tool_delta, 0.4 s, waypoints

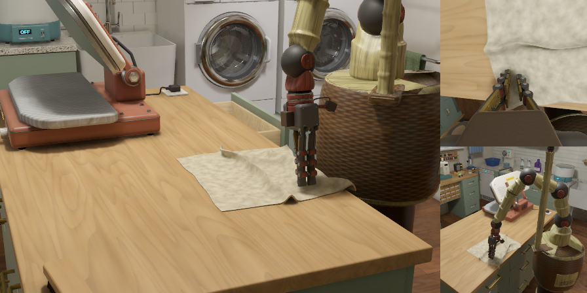R 204 573 1493, 7 98 -18, -36 20 91, 14. Camera 1505, 0 32 95, 100 0 0

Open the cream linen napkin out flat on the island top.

R501501508500500500500
